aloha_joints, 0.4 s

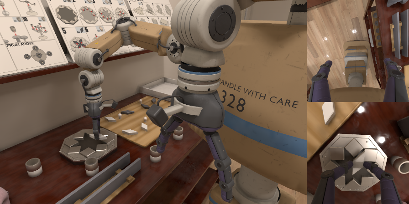R joints 5 99 -26 112 -66 0 50, 234 -536 828, 0 1 -100, 50 87 1, 24, tips 0 -20 146, 0 21 146. L joints 124 -14 -89 88 -84 31 -76, 284 -32 1032, 0 0 -100, 0 -100 0, 126, tips 0 75 146, 0 -74 147. Torso joints 472. Base. Camera 513 140 1276, -59 -70 -40, -77 64 1
[2.164, -0.252, -1.551, 1.528, -1.459, 0.549, -1.325, 1.00, 0.000, 0.075, 0.146, 0.000, -0.074, 0.147, 0.083, 1.720, -0.449, 1.958, -1.144, -0.006, 0.874, 0.19, 0.000, -0.020, 0.146, 0.000, 0.021, 0.146, 0.472, 0.000, 0.000, 0.000]

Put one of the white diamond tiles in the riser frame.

[2.164, -0.252, -1.551, 1.526, -1.460, 0.550, -1.326, 1.00, 0.000, 0.075, 0.146, 0.000, -0.074, 0.147, 0.056, 1.635, -0.397, 1.915, -1.198, -0.067, 0.844, 0.08, 0.000, -0.013, 0.144, 0.000, 0.012, 0.144, 0.472, 0.000, 0.000, 0.000]
